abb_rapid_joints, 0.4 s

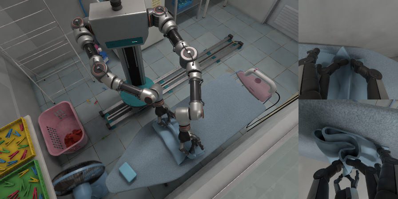R joints 80 -14 -87 44 -128 58 118, 708 201 925, 59 21 -78, -56 80 -21, 0, tips 0 -17 145, 23 78 145, 0 1 140, -23 77 146. L joints 85 22 -97 34 -105 41 -43, 897 290 947, 69 7 -72, 33 -92 23, 1, tips 0 12 143, 23 -78 145, 0 -7 142, -23 -78 145. Torso joints 697. Base. Camera 1054 108 1913, -48 1 -88, 13 99 -7
T_ROB_R: MoveAbsJ [80.5,-14.2,-86.8,43.7,-128.0,58.2,117.9], vmax, fine, tool0;
T_ROB_R: g_MoveTo 0.2;
T_ROB_R: Set_thumb [0.0,-16.5,145.1];
T_ROB_R: Set_index [23.0,77.7,144.6];
T_ROB_R: Set_middle [0.0,1.4,139.7];
T_ROB_R: Set_ring [-23.0,77.4,145.6];
T_ROB_L: MoveAbsJ [85.2,21.8,-96.7,34.0,-104.8,40.7,-42.7], vmax, fine, tool0;
T_ROB_L: g_MoveTo 0.6;
T_ROB_L: Set_thumb [0.0,11.8,143.1];
T_ROB_L: Set_index [23.0,-77.9,145.2];
T_ROB_L: Set_middle [0.0,-6.5,141.7];
T_ROB_L: Set_ring [-23.0,-77.9,144.8];
Set_torso [697.0];
Set_base [0.0,0.0,0.0];

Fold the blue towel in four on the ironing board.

T_ROB_R: MoveAbsJ [80.4,-14.7,-87.2,43.1,-128.6,58.1,118.1], vmax, fine, tool0;
T_ROB_R: g_MoveTo 0.0;
T_ROB_R: Set_thumb [0.0,15.1,127.1];
T_ROB_R: Set_index [23.0,77.0,145.3];
T_ROB_R: Set_middle [0.0,-27.7,120.8];
T_ROB_R: Set_ring [-23.0,76.4,145.8];
T_ROB_L: MoveAbsJ [87.0,24.9,-99.5,43.3,-109.0,42.1,-33.8], vmax, fine, tool0;
T_ROB_L: g_MoveTo 0.0;
T_ROB_L: Set_thumb [0.0,-14.4,128.0];
T_ROB_L: Set_index [23.0,-78.0,144.5];
T_ROB_L: Set_middle [0.0,25.2,120.8];
T_ROB_L: Set_ring [-23.0,-77.5,144.9];
Set_base [0.1,-0.1,0.0];
